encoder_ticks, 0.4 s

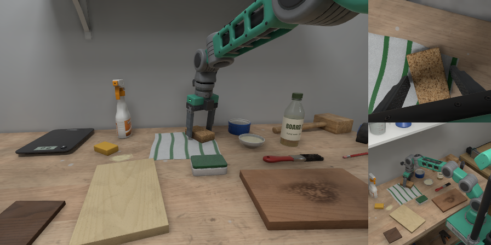R joints -13 50 14 46 -5 63 -10, 710 164 906, 12 6 -99, 46 -89 0, 84. Torso joints 530. Camera 47 280 1150, 95 -8 -30, -9 -100 -1
1902,2612,2206,2575,1997,2760,1930,84,530

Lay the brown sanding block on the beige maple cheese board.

1902,2612,2213,2580,1998,2744,1928,84,530
